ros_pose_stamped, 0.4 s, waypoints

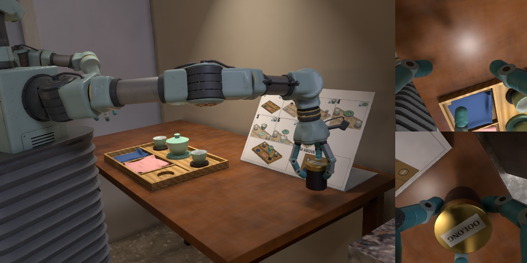R 405 -756 77, 7 -10 -99, -100 -2 -7, 50, tips 0 -31 147, 29 18 146, -28 17 146. L 545 178 158, 16 -7 -98, 97 -15 17, 75, tips 0 45 146, 39 -23 146, -39 -23 146. Base. Camera -536 -987 442, 82 52 -24, 52 -85 -7
right_pose: {position: {x: 0.4050, y: -0.7560, z: 0.0765}, orientation: {x: 0.711, y: -0.700, z: 0.062, w: 0.012}}
right_gripper: {position: 0.0499}
right_thumb: {thumb_x: 0.0000, thumb_y: -0.0313, thumb_z: 0.1468}
right_index: {index_x: 0.0295, index_y: 0.0178, index_z: 0.1465}
right_middle: {middle_x: -0.0285, middle_y: 0.0168, middle_z: 0.1462}
left_pose: {position: {x: 0.5448, y: 0.1781, z: 0.1585}, orientation: {x: 0.759, y: 0.645, z: 0.039, w: 0.078}}
left_gripper: {position: 0.0748}
left_thumb: {thumb_x: 0.0000, thumb_y: 0.0454, thumb_z: 0.1463}
left_index: {index_x: 0.0393, index_y: -0.0227, index_z: 0.1464}
left_middle: {middle_x: -0.0394, middle_y: -0.0226, middle_z: 0.1462}
base: {forward: 0.0000, left: 0.0000, turn_left: 0.000}

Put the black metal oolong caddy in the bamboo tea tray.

right_pose: {position: {x: 0.3950, y: -0.6056, z: 0.1048}, orientation: {x: 0.711, y: -0.700, z: 0.062, w: 0.012}}
right_gripper: {position: 0.0349}
right_thumb: {thumb_x: 0.0000, thumb_y: -0.0147, thumb_z: 0.1414}
right_index: {index_x: 0.0087, index_y: 0.0040, index_z: 0.1384}
right_middle: {middle_x: -0.0095, middle_y: 0.0068, middle_z: 0.1382}
left_pose: {position: {x: 0.5448, y: 0.1780, z: 0.1585}, orientation: {x: 0.759, y: 0.645, z: 0.038, w: 0.079}}
left_gripper: {position: 0.0755}
left_thumb: {thumb_x: 0.0000, thumb_y: 0.0457, thumb_z: 0.1463}
left_index: {index_x: 0.0395, index_y: -0.0230, index_z: 0.1465}
left_middle: {middle_x: -0.0402, middle_y: -0.0224, middle_z: 0.1462}
base: {forward: 0.0000, left: -0.0001, turn_left: 0.000}
